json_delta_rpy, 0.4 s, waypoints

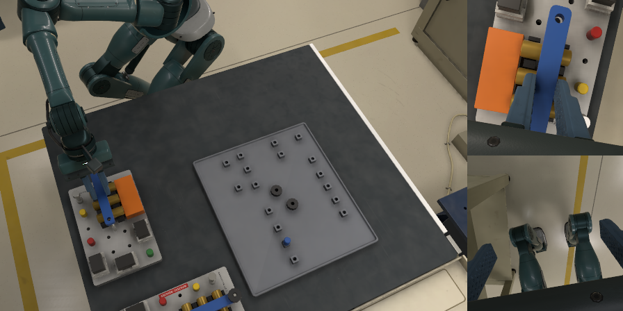R 416 -29 228, 0 0 -100, 0 -100 0, 110. L 448 519 93, 10 37 -92, 96 -27 -1, 21. Base. Camera 516 1039 1034, -35 -37 -86, -77 63 4

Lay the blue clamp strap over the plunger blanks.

{"right": {"position": {"x": -0.4, "y": 0.2, "z": 0.3}}, "left": {"position": {"x": 0.2, "y": 0.6, "z": -2.8}, "grip": 0.00}}
